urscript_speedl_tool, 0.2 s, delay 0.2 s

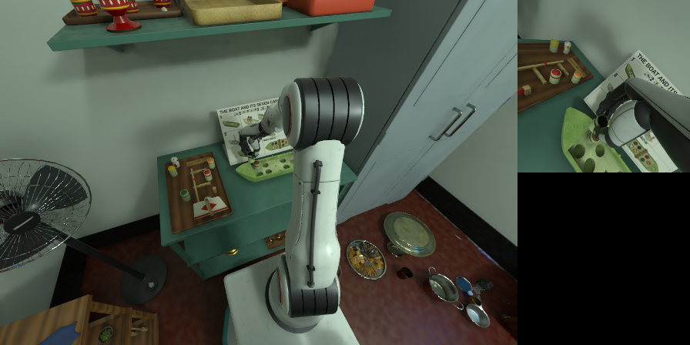R -41 650 679, 0 100 0, -67 0 74, 25, tips 21 42 177, 34 87 178, 8 90 178, -14 60 80, -31 59 73. Base. Camera 788, 0 76 65, 100 0 0

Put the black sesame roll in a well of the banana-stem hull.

speedl(in_tool([-0.135, -0.046, 0.026, 0.01, 0.00, 0.18]), a=5)
rq_move(236)
set_thumb([0.000, 0.000, 0.000])
set_index([0.000, 0.000, 0.000])
set_middle([0.000, 0.000, 0.000])
set_ring([0.000, 0.000, 0.000])
set_little([0.000, 0.000, 0.000])
set_base([0.000, 0.000, 0.00])
